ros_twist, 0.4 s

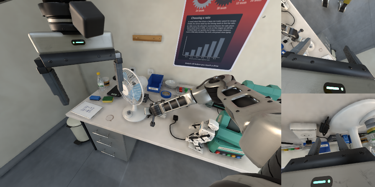R 566 -342 91, 66 -24 -71, 34 94 0, 50. L 340 -28 483, 0 0 -100, 0 100 0, 110. Camera 119 -39 608, 74 -37 -56, -44 -90 0

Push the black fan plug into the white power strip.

right_twist: {linear: {x: -0.012, y: -0.009, z: -0.003}, angular: {x: -0.13, y: -0.03, z: 0.11}}
right_gripper: {position: 0.050}
left_twist: {linear: {x: 0.000, y: 0.000, z: 0.000}, angular: {x: 0.00, y: 0.00, z: 0.00}}
left_gripper: {position: 0.110}
